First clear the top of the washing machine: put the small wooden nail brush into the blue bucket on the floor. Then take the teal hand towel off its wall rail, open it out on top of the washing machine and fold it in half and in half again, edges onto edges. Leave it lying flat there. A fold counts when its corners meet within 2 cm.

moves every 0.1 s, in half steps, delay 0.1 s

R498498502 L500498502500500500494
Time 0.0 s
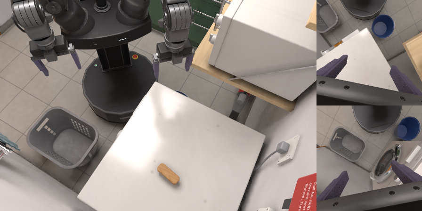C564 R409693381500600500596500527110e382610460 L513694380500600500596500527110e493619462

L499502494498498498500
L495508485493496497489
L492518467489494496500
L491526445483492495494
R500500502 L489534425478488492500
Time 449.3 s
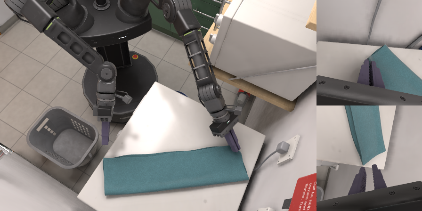C564 R450724319493568427509428431018e393636410 L579736316547564439428488431004e517664432

L496498503500500500540
L496498503500500500540
L498496502500500500540
L498496502500500500540
L498498502500500500535
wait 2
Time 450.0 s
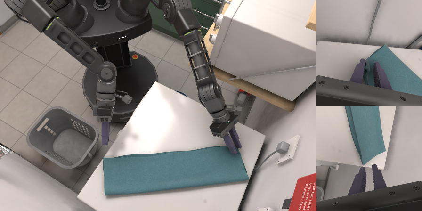C564 R450724319493568427509428431018e393636410 L579736316547564440429488431027e517664432

hold
L497496505
L493492505
L487486506500500498500
L480480512502498498500
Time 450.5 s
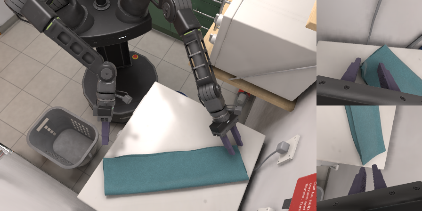C564 R450725319493568427509428431018e393636410 L579736317547564440428488431045e517663432

L474474517504498497500
L473470519
L472470517502498498500
L478476514502496498500
L485486509
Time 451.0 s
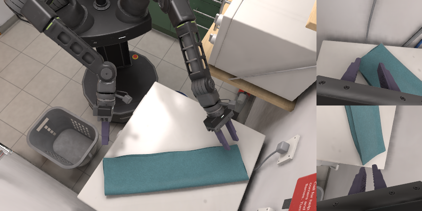C564 R450724319493568427509428431018e393636410 L573729320549564441429490430045e511652434

L493492505
hold
hold
hold
R491494506499500496500 L486496500500504498505
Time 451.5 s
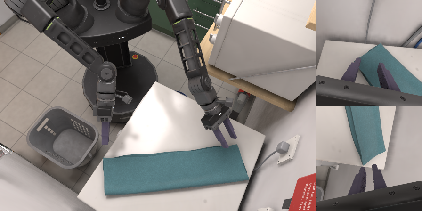C564 R450725319493568427508428431018e393636410 L571727321550564442430491429045e510650434

R481490507498500490500 L469492497502508498509
R469484511497500484500 L444486495501514496500
R458480517498502478500 L426484494499518494513e460470501
R449474521497502472500 L405478490499522494500e447466501
R441472522497500468500 L392476488501526494509e448468503
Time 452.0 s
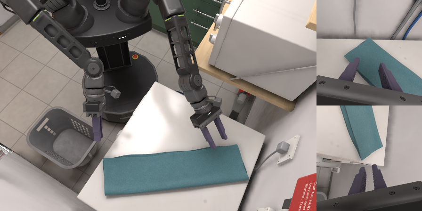C564 R442721322502567426497426433018e385631414 L557725319545562436421494438055e504645435

R439470525498500466500 L388478487501528492500
R441472524498500466500 L390482484501526492500
R445474522500500467500 L391488482499524494500
R450478519504500467500 L393496478499522496500
R456482516506498466500 L393504470498520498500
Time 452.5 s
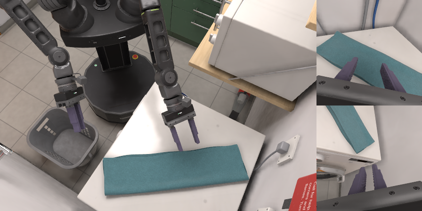C564 R426713328523562425473430434018e366621429 L526720314532560427408500460059e487637436

R462486517506498466500 L399510467496518499500
R464488514507498470500 L405510468496514499500
R468492514509496472500 L414508470496512499500
R472492513507496472500 L420510471496512499500
R469488511507498472500 L416510470496514499500
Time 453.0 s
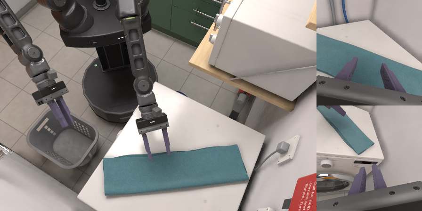C564 R416710332542558431457446428018e351622438 L500723305522557421404500474059e472642432

R465484510507498472500 L411510469496514501500
R465484510509498470500 L409514467498512500500
R469486509511498470500 L411518469498510498500
R473488509511498472500 L418520470496510501500
R477490508512496476500e457544509 L420522473498508500500
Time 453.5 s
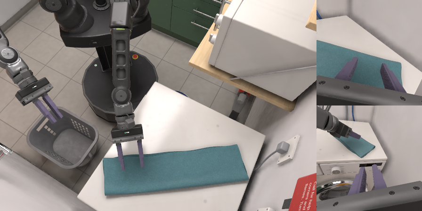C564 R407707335558551437446467423018e331634444 L474728296513555418401501485059e469651428

R485492507513496480500 L435520477498506500500
R489496506511498484500 L448518483
R493496505508498488500 L463514488
R494496503505498491500 L479506494500502500500
L492502499
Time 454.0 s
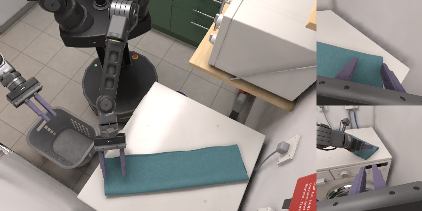C564 R403706336568547443444484419018e324641446 L459734290510555417401501488059e467663424

hold
L500496502
hold
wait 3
R503498504 L503498504
R505496505 L505498505
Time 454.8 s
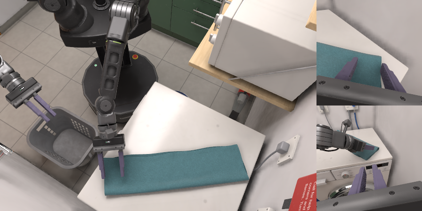C564 R403706336568547444444485419018e323642446 L458734289510555417401501489059e467665423

hold
hold
R500498502
hold
L502502502496500501500
L506508501492500499500
